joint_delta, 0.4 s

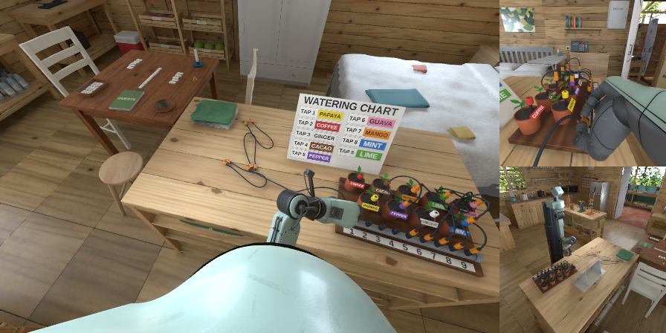R joints 6 -5 129 -53 -87 91, 493 -227 931, 54 -33 -77, -25 -94 23, 1, tips 23 41 129, 25 68 131, 8 55 76, -13 52 67. Torso joints 602. Base. Camera 102 18 1575, 59 15 -79, 25 -97 0

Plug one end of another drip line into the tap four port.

R494509470446477651499t502511495i502490495m500500500r500499500 B500500500
